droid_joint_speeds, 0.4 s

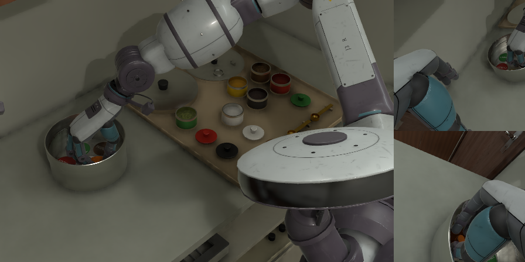R joints -12 137 39 110 119 -27 -9, 741 -142 68, 0 0 -100, 62 79 0, 19, tips 22 34 152, 31 68 153, 5 77 154. L joints 116 33 -43 94 76 -95 7, 806 106 264, 0 1 -100, -71 70 0, 119, tips 21 14 152, 30 -130 154, 6 -130 154. Torso joints 281. Base. Camera 22 596 1047, 38 -64 -66, -86 -51 0

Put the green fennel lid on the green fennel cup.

[0.01, -0.01, 0.01, 0.00, 0.01, -0.02, 0.00, 0.76, -0.002, 0.008, 0.002, -0.004, -0.011, 0.003, -0.001, -0.002, 0.003, 0.00, 0.00, 0.00, 0.00, 0.00, 0.00, 0.00, 0.00, 0.000, 0.000, 0.000, 0.000, 0.000, 0.000, 0.000, 0.000, 0.000, 0.000, 0.000, 0.000, 0.000]
